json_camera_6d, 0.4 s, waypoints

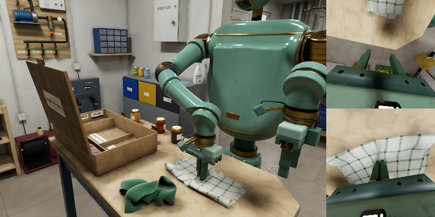R 128 225 698, -1 96 29, -68 -22 70, 2. L 308 144 514, -1 96 29, 73 -19 65, 55. Base. Camera 438, 1 -95 -30
{"right": {"position": [0.128, 0.225, 0.698], "rotation": [-0.730, 0.193, -0.656, -0.684, -0.221, 0.695], "gripper": 0.002}, "left": {"position": [0.308, 0.144, 0.514], "rotation": [-0.678, -0.223, 0.700, 0.735, -0.189, 0.651], "gripper": 0.055}, "base": [0.000, 0.000, 0.000]}

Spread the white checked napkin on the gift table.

{"right": {"position": [0.126, 0.228, 0.697], "rotation": [-0.734, 0.191, -0.652, -0.679, -0.226, 0.698], "gripper": 0.004}, "left": {"position": [0.308, 0.144, 0.514], "rotation": [-0.678, -0.223, 0.700, 0.735, -0.189, 0.651], "gripper": 0.055}, "base": [0.000, 0.000, 0.000]}
